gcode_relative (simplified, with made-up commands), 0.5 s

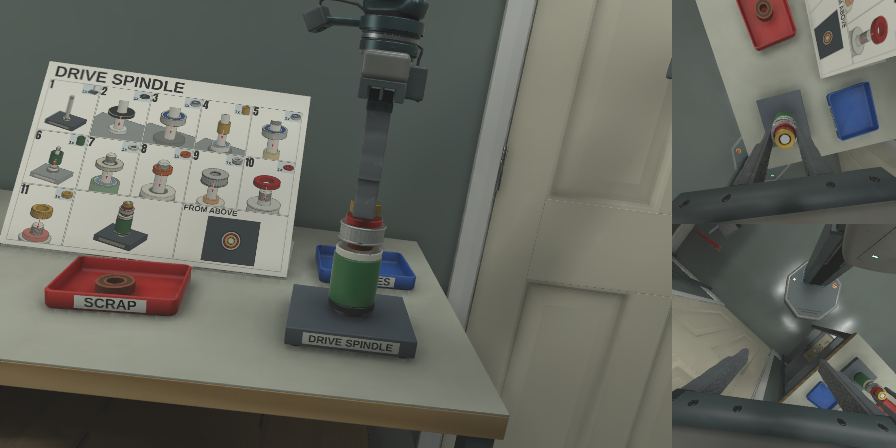R 372 -239 1244, 0 0 -100, 0 100 0, 128. L 530 165 1044, 0 0 -100, 74 -67 0, 44. Base. Camera 79 562 1173, 76 -60 -26, -59 -80 13

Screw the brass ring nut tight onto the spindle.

T1 G91 G1 X0.3 Y-0.1 Z-0.1
T2 G91 G1 X0.4 Y-0.7 Z-0.9 A-0.1 B-0.1 C-53.2 S23.9
